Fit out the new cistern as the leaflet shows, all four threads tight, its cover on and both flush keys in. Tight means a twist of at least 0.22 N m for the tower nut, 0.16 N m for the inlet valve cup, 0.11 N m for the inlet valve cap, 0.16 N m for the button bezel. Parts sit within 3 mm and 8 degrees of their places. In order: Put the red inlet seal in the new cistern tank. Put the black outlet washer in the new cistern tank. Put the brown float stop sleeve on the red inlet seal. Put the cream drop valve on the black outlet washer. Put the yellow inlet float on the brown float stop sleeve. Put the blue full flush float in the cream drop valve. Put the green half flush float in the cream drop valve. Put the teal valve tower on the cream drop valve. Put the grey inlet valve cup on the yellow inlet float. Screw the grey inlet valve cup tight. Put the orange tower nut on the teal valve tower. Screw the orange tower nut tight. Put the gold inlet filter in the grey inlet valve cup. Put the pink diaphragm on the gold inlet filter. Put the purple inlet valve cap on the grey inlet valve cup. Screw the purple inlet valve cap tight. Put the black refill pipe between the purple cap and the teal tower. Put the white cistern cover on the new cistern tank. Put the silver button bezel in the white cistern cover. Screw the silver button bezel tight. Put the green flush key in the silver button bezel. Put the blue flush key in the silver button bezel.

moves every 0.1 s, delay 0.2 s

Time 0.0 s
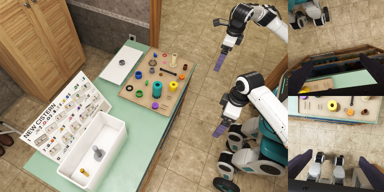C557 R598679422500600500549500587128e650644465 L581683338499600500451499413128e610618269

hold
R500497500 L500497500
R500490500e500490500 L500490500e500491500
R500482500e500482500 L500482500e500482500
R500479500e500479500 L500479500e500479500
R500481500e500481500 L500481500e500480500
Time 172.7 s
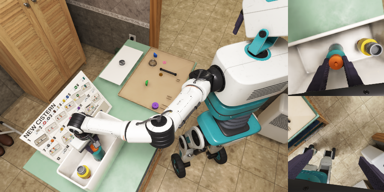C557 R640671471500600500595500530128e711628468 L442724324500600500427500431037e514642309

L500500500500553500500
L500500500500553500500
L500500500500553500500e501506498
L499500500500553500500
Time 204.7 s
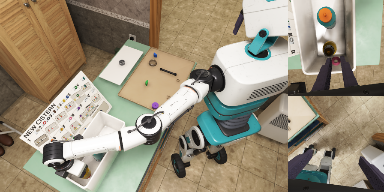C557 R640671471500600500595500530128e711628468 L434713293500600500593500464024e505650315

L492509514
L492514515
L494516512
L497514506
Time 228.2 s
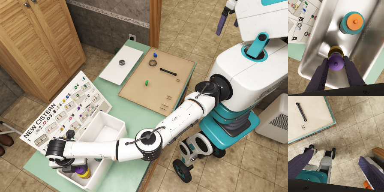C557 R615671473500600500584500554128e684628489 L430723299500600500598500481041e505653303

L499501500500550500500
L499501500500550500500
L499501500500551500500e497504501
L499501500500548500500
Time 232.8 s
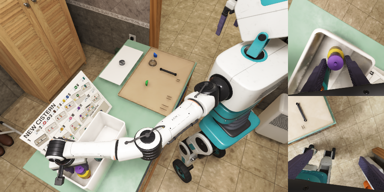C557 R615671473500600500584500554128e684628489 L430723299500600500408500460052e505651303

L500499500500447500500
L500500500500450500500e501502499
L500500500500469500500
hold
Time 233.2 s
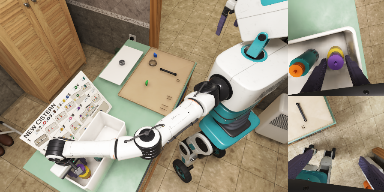C557 R615671473500600500584500554128e684628489 L430723299500600500465500406052e505651304

L500500500500499500500
hold
L501500500500500500460
L500500500500500500460
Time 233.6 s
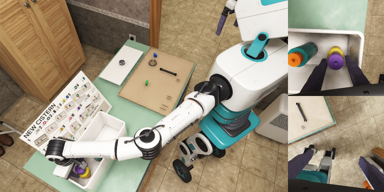C557 R615671473500600500584500554128e684628489 L430723299500600500473500404052e505651304

L500500500500500500460
hold
hold
L500500500500500500490
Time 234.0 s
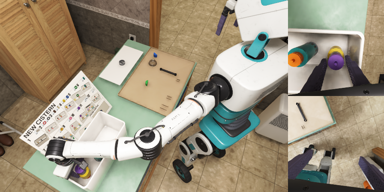C557 R615671473500600500584500554128e684628489 L430723299500600500473500404042e505651304

L500500500500504500490
L500500500500523500490
L500500500500543500500
L500500500500552500500
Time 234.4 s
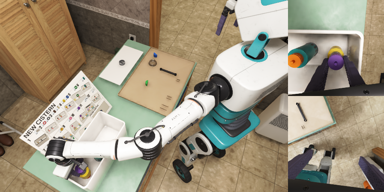C557 R615671473500600500584500554128e684628489 L430723300500600500459500409041e505651304

L500500500500553500500
L500500499500553500500
L500500499500553500500e500504499
L499500499500553500500
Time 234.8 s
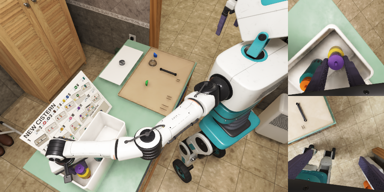C557 R615671473500600500584500554128e684628489 L430723300500600500406500467041e505651304

L499500499500553500500
L499500499500553500500
L499500499500553500500
L498500499500554500500
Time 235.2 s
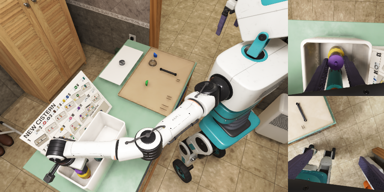C557 R615671473500600500584500554128e684628489 L430723300500600500412500547041e505652303

L498500499500554500500
L498500499500553500500e499504501
L498500500500553500500
L498500500500553500500
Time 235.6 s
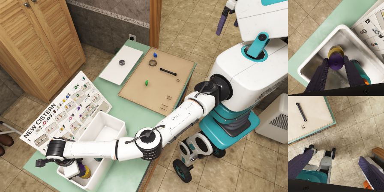C557 R615671473500600500584500554128e684628489 L430724299501600500484500599041e505652303

L498500500500553501500
L497500500500553501500
L498500501500553500500
L498500501500553500500e500504500
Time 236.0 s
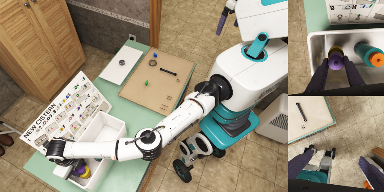C557 R615671473500600500584500554128e684628489 L430724299501600500553500585041e505652303

L498500501501554500500
L498500501501554500500
L498500501501553501500
L499500502501553500500
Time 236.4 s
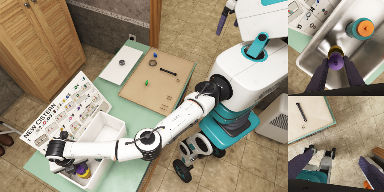C557 R615671473500600500584500554128e684628489 L430724299500600499598500518041e505653303

L499500502500553500500
L499500502501553500500
L499500502501554500500e499505500
L500500501500554500500
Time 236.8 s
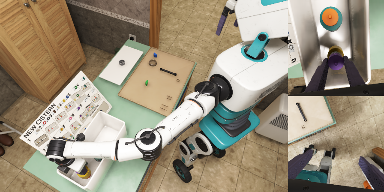C557 R615671473500600500584500554128e684628489 L430724299500600500581500441041e505652303

L500500501500550500500
L500500501500530499500
L500500501500510499500
hold
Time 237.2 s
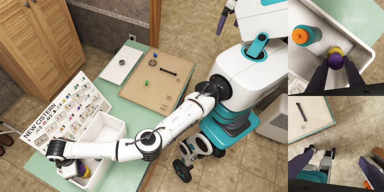C557 R615671473500600500584500554128e684628489 L430724299500600500525500403041e505653303

L500500501500500500500
hold
hold
L500500501500500500514
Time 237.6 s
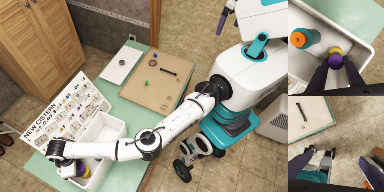C557 R615671473500600500584500554128e684628489 L430724299500600500525500403041e505653303

L500500501500500500511
hold
L500500500
L500500499500496500500
L500500499500477500500
L500500500500457500500
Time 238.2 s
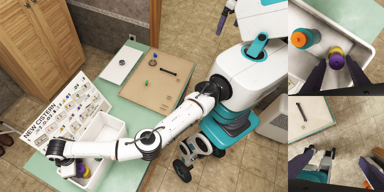C557 R615671473500600500584500554128e684628489 L430724300500600500525500403052e505653303

L500500500500448500500
L500500499500447500500
L500500500500447500500e499502500
L500500500500447500500
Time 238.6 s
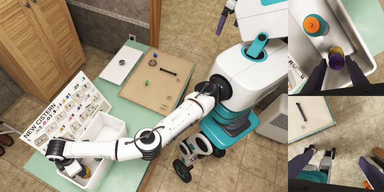C557 R615671473500600500584500554128e684628489 L430724300500600500579500438052e504652304

L500500500500447500500
L501500499500447500500
L500500500500447500500
L500500500500447500500e501503499
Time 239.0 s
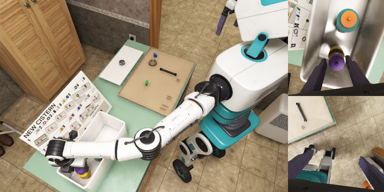C557 R615671473500600500584500554128e684628489 L430724299500600500599500515052e504653304

L500500501500447500500
L500500500500447500500
L500500499499447500500
L500500500499446500500
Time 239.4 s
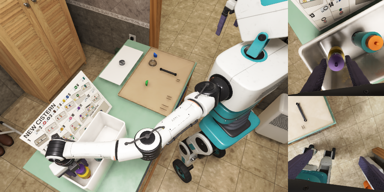C557 R615671473500600500584500554128e684628489 L430724299500600500556500583052e504653304

L500500501500446500500
L500500500500447501500
L500500499500447500500e502501499
L500499500500447500500
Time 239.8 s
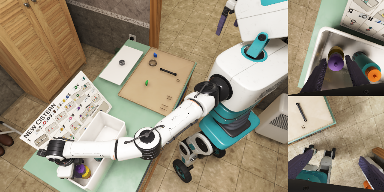C557 R615671473500600500584500554128e684628489 L430724299500600500467500595052e505652304

L500500501500447500500
L500500500499447500500
L500500500500447500500
L500500500500447500500e500501500
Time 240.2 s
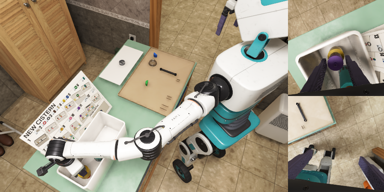C557 R615671473500600500584500554128e684628489 L430724299500600500413500550052e505652304

L500500499500447500500
L500500500500447500500
L500500500500447500500
L500500500500447500500e499501500
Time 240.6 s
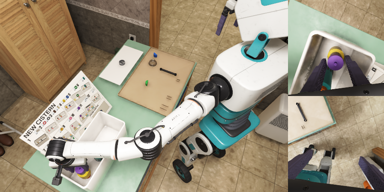C557 R615671473500600500584500554128e684628489 L430724299500600500404500470052e505651304

L500500500500447500500
L500500500500450500500
L500500500500469500500
hold
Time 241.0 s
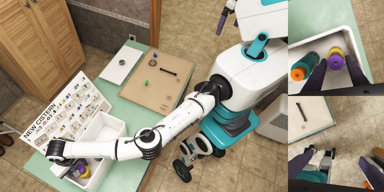C557 R615671473500600500584500554128e684628489 L430724299500600500456500410052e505651304

hold
hold
L500500500500500499460
L500500500500500500460
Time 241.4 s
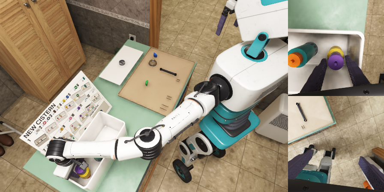C557 R615671473500600500584500554128e684628489 L430724299500600500473500404052e505651304

L500500500500500500460
hold
L500500500500500500490
L500500500500500500490
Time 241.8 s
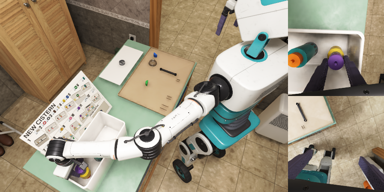C557 R615671473500600500584500554128e684628489 L430724299500600500473500404041e504651304

L500500500500512500490
L500500500500534500500
L500500500500549500500
L500500499500553500500e500504499
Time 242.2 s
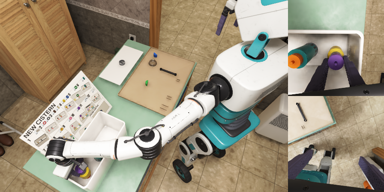C557 R615671473500600500584500554128e684628489 L430724300500600500458500409041e505651304

L500500499500553500500
L500500499500553500500
L500500499500553500500
L499500499500553500500
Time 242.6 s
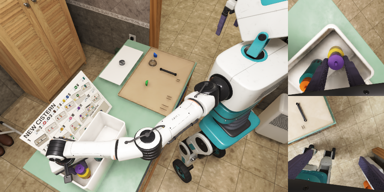C557 R615671473500600500584500554128e684628489 L430724300500600500405500468041e505651303

L499500499500553500500
L499500499500553500500e499505500
L498500499500553500500
L498500499500553500500
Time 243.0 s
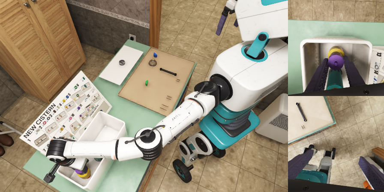C557 R615671473500600500584500554128e684628489 L430724300500600500412500547041e505652303

L498500499500553500500
L498500499500554500500
L497500500500554501500
L497500500500553501500
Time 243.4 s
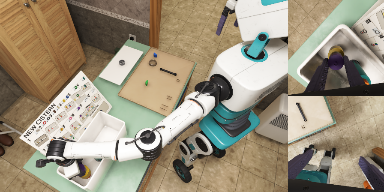C557 R615671473500600500584500554128e684628489 L430724299501600500474500597041e505652303

L497500500500553501500
L497500501500553501500e501503499
L497500501500553501500
L498500501501553501500
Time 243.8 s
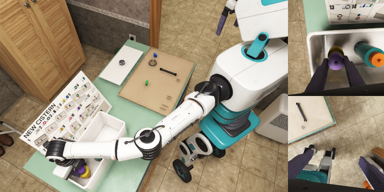C557 R615671473500600500584500554128e684628489 L430724299501600500554500584041e505653303

L498500501501553501500
L498500502500554500500
L498500502500554500500
L499500502501553500500e499503500
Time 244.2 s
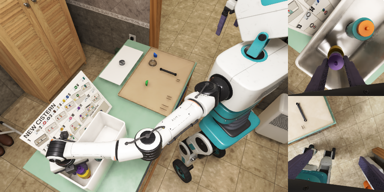C557 R615671473500600500584500554128e684628489 L430724299500600500598500519041e505652303

L499500502501553500500
L499500502501553500500
L500500502501553500500
L500500502501554500500
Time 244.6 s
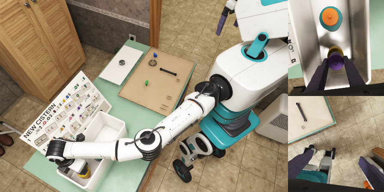C557 R615671473500600500584500554128e684628489 L430724299500600499580500441041e505653303

L500500501500541499500
L500500501500519499500
hold
hold
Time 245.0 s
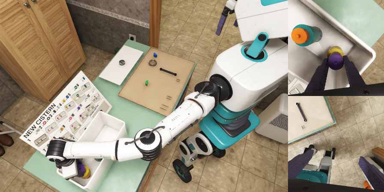C557 R615671473500600500584500554128e684628489 L430724299500600500525500403041e505653304

L500500501501500500514
L500500501501500500511e501504499
hold
hold
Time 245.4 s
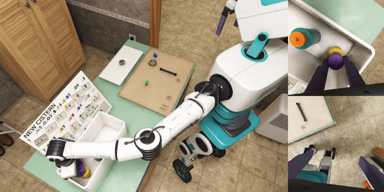C557 R615671473500600500584500554128e684628489 L430724299500600500525500403041e505653303

hold
hold
L500500499500496500500
L500500499500477500500
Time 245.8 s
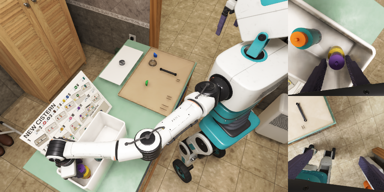C557 R615671473500600500584500554128e684628489 L430724300500600500525500403052e505654303

L500500500500457500500
L500500500499448500500
L500499500500447500500
L501500500500447500500
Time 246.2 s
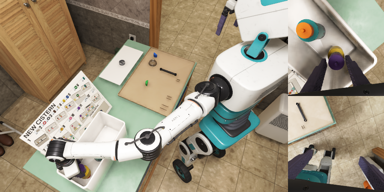C557 R615671473500600500584500554128e684628489 L430724299500600500564500423052e505653303

L501500499500447500500e500501499
L500500500500447500500
L500500501500447500500
L500500500500447500500
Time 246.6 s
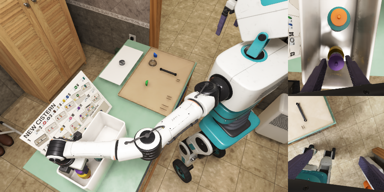C557 R615671473500600500584500554128e684628489 L430724299500600500600500495052e505653303

L500500500500446500500e499502500
L499500500500446500500
L500500500500447500500
L500500500499447500500
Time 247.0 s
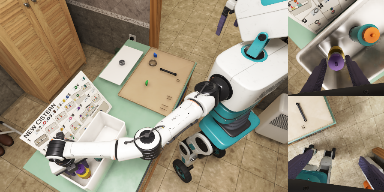C557 R615671473500600500584500554128e684628489 L430724300500600500571500570052e504653304

L500500500499447500500
L500500500500447501500
L500500500500447501500e502501497
L500500500500447500500
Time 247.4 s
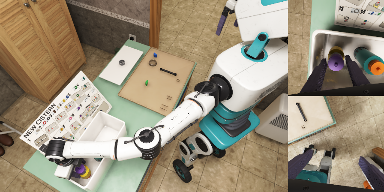C557 R615671473500600500584500554128e684628489 L430724299500600500497500600052e505652304

L500500500500447500500
L500500499499447500500
L500499500500450500500
L500500501500469500500
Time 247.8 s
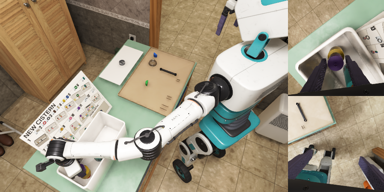C557 R615671473500600500584500554128e684628489 L430724299500600500425500566052e505652304

L500500500500490500500
hold
hold
L500500500500500500460
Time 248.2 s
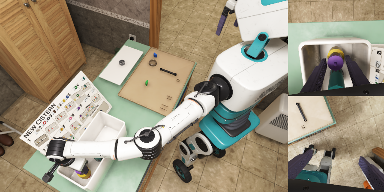C557 R615671473500600500584500554128e684628489 L430724300500600500406500533052e505651304

L500500500500500500460
L500500500500500500460
hold
L499500500500500500460
hold
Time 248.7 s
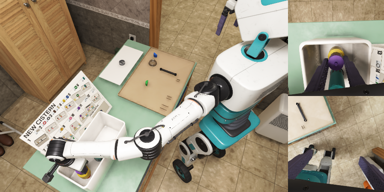C557 R615671473500600500584500554128e684628489 L430724299500600500406500533041e505651304

L499500500500513501500
L499500500500534500500e502505499
L499500500500548500500
L499500500500552500500
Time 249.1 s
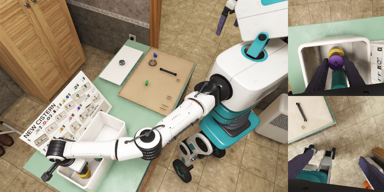C557 R615671473500600500584500554128e684628489 L430724299501600500417501555041e505652304

L499500500500553500500
L499500500501553500500
L499500500500553500500
L499500500500553500500
